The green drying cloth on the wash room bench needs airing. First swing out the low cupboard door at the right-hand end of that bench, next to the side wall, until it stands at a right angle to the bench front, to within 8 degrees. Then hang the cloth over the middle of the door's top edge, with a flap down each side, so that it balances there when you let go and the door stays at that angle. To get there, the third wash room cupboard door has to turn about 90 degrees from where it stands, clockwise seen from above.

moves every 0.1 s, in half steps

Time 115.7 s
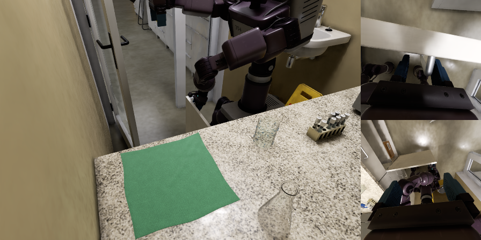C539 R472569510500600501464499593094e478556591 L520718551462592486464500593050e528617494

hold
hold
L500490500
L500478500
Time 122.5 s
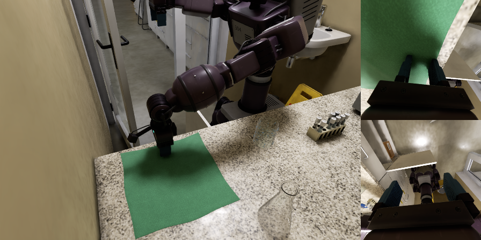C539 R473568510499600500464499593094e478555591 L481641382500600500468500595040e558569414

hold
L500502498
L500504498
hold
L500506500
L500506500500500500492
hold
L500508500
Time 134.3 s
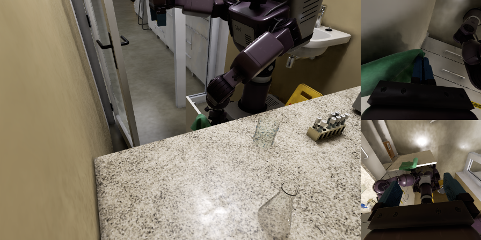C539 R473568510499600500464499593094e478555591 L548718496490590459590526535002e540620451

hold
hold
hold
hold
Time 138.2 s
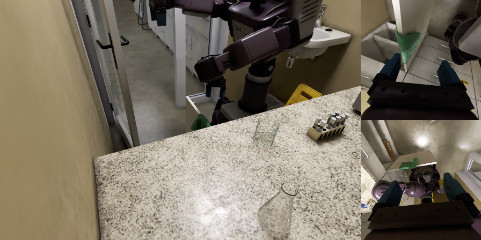C539 R473568510499600500464499593094e478555591 L547676521489591459590526534085e526604464

done
